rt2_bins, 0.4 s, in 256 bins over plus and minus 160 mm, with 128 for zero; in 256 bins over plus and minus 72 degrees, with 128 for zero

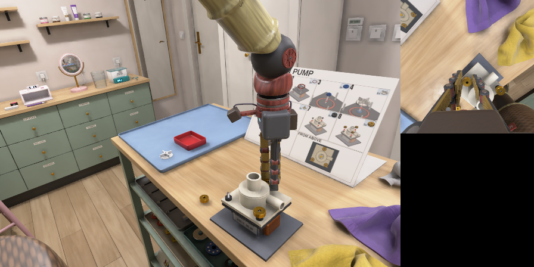R 628 -76 102, 1 0 -100, -68 -73 -1, 26. Camera 209 -385 466, 54 73 -42, 77 -63 -11

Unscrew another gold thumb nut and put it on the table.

0 130 134 128 127 129 206 220
